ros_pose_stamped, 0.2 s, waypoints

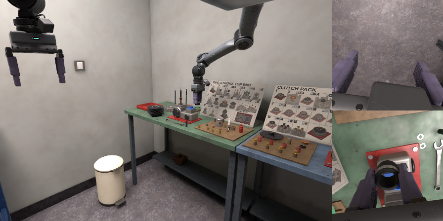R 443 -444 145, 0 0 -100, 0 100 0, 36. L 325 458 361, 0 0 -100, 0 -100 0, 94. Base. Camera -284 555 403, 70 -67 -25, -69 -72 -1
right_pose: {position: {x: 0.4426, y: -0.4435, z: 0.1452}, orientation: {x: -0.001, y: -1.000, z: -0.002, w: 0.000}}
right_gripper: {position: 0.0357}
left_pose: {position: {x: 0.3248, y: 0.4579, z: 0.3612}, orientation: {x: -1.000, y: 0.000, z: 0.000, w: 0.001}}
left_gripper: {position: 0.0940}
base: {forward: 0.0000, left: 0.0000, turn_left: 0.000}

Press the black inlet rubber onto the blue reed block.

right_pose: {position: {x: 0.4854, y: -0.4314, z: 0.1478}, orientation: {x: 0.001, y: -1.000, z: -0.001, w: 0.000}}
right_gripper: {position: 0.0262}
left_pose: {position: {x: 0.3250, y: 0.4578, z: 0.3612}, orientation: {x: -1.000, y: 0.000, z: 0.000, w: 0.000}}
base: {forward: 0.0000, left: -0.0001, turn_left: 0.000}
